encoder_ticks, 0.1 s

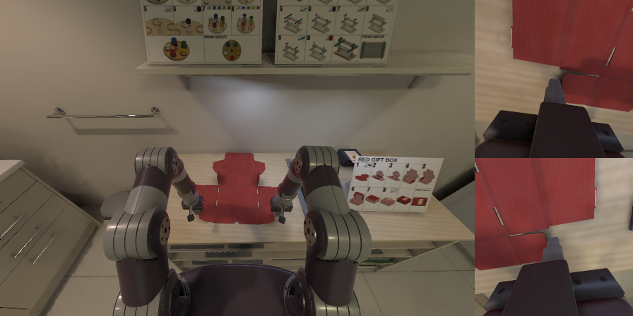R joints 3 33 33 101 -1 9 0, 416 -209 30, 7 -1 -100, -4 -100 0, 0. L joints 3 35 32 99 3 11 -8, 429 207 28, 7 0 -100, -4 -100 0, 0. Torso joints 701. Base. Camera 25 -1 801, 72 0 -69, -1 -100 0
2085,2426,2420,3201,2039,2147,2046,0,2083,2446,2410,3169,2077,2170,1960,0,701,0,0,2048

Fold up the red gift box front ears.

2084,2445,2420,3201,2135,2124,1952,0,2081,2462,2415,3161,2130,2157,1910,0,700,0,0,2048
